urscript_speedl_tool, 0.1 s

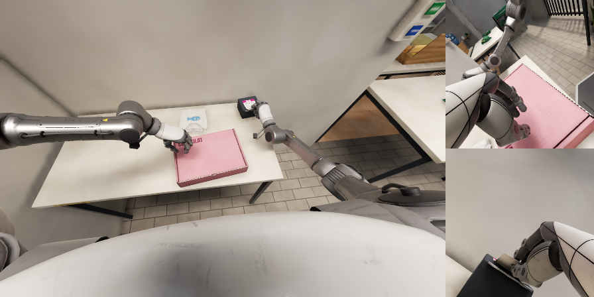R 185 627 650, -21 55 81, -14 -83 53, 0, tips 18 45 133, 25 57 135, 7 58 135, -11 54 130. L -181 556 324, 0 100 0, -100 0 -9, 21, tips 16 -32 134, 25 -70 135, 6 -69 135, -11 -70 131. Base. Camera 723, 0 86 51, 100 0 0

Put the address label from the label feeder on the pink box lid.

speedl(in_tool([0.000, 0.021, -0.011, 0.00, 0.00, 0.00]), a=5) # right
rq_move(255) # right
set_thumb([0.000, 0.000, 0.000]) # right
set_index([0.000, 0.000, 0.000]) # right
set_middle([0.000, 0.000, 0.000]) # right
set_ring([0.000, 0.000, 0.000]) # right
speedl(in_tool([0.000, 0.000, 0.000, 0.00, 0.00, 0.00]), a=5) # left
rq_move(202) # left
set_thumb([0.000, 0.000, 0.000]) # left
set_index([0.000, 0.000, 0.000]) # left
set_middle([0.000, 0.000, 0.000]) # left
set_ring([0.000, 0.000, 0.000]) # left
set_base([0.000, 0.000, 0.00])
